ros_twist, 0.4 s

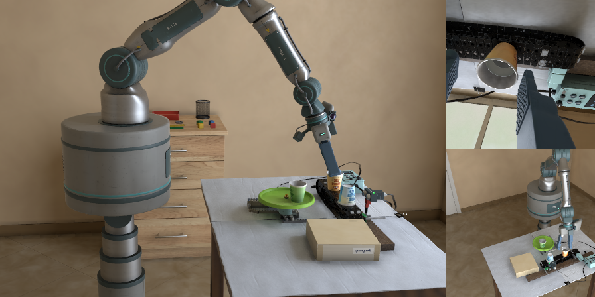R 662 -191 119, 35 -7 -94, 21 98 1, 70. Camera 123 -1725 592, 13 96 -25, 99 -13 1

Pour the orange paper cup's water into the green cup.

twist: {linear: {x: 0.013, y: -0.008, z: -0.036}, angular: {x: 0.00, y: 0.00, z: 0.00}}
gripper: {position: 0.070}
